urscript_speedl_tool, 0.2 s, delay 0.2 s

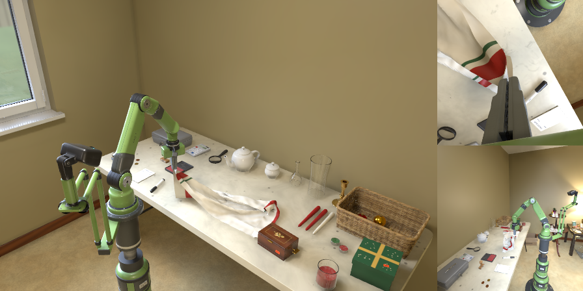R -224 954 1596, 0 100 0, -89 0 -46, 1. Camera 1153, 0 45 89, 100 0 0

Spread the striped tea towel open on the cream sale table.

speedl(in_tool([-0.093, 0.093, 0.198, -0.22, -0.31, -0.07]), a=5)
rq_move(254)
